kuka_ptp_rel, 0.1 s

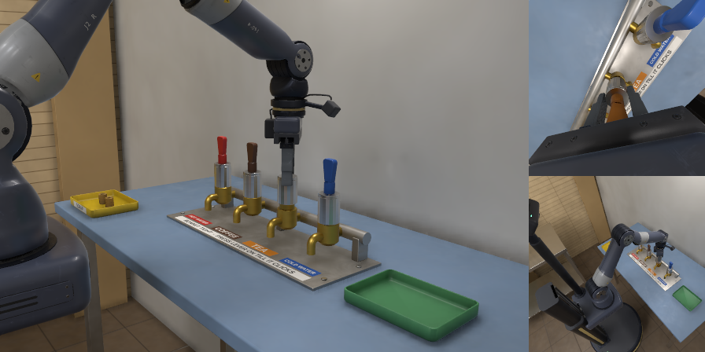R joints -1 48 71 0 61 -135, 587 5 138, -1 0 -100, -70 -71 1, 38. Torso joints 531. Base. Camera -41 -728 360, 60 77 -22, 79 -61 0

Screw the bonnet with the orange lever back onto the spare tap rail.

PTP_REL {A1 0.02, A2 0.09, A3 0.23, A4 0.00, A5 -0.32, A6 -0.02}
GRIP(28.4)
